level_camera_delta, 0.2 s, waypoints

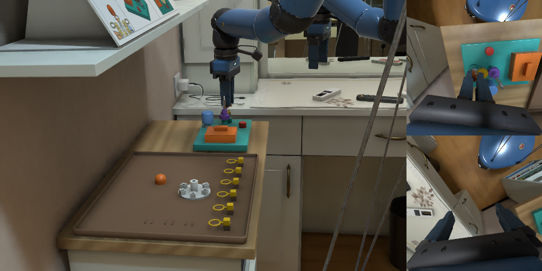R 352 324 1520, 0 100 0, -48 0 -88, 94. L 53 388 1349, 0 100 0, -40 0 -92, 12. Base. Camera 481, -2 34 94, 100 5 0

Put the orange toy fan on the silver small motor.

R500500500 L500501500500500500488 B500500500
